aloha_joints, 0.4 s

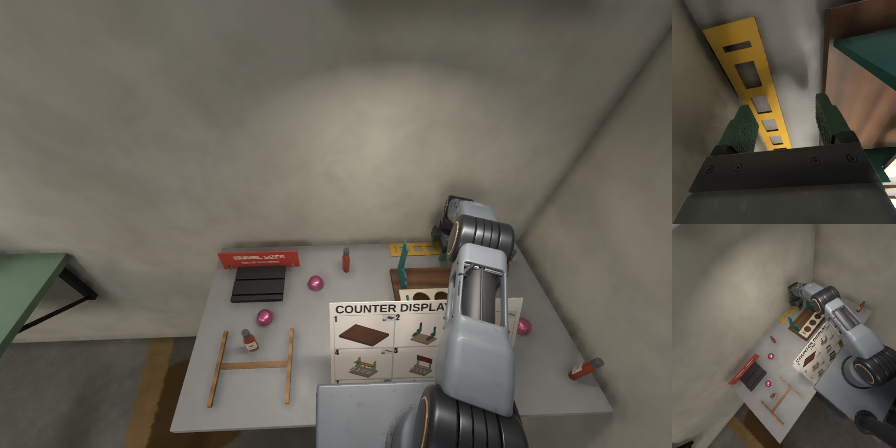R joints 21 76 51 0 52 69, 623 -215 834, 0 0 -100, -100 -1 0, 72. Torso joints 592. Base. Camera 20 164 1620, 68 -2 -73, -3 -100 0
[0.364, 1.329, 0.892, -0.004, 0.915, 1.201, 0.76, 0.592, 0.000, 0.000, 0.000]

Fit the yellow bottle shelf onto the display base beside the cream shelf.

[0.311, 1.350, 0.894, -0.179, 0.862, 1.363, 0.44, 0.592, 0.000, 0.000, 0.000]
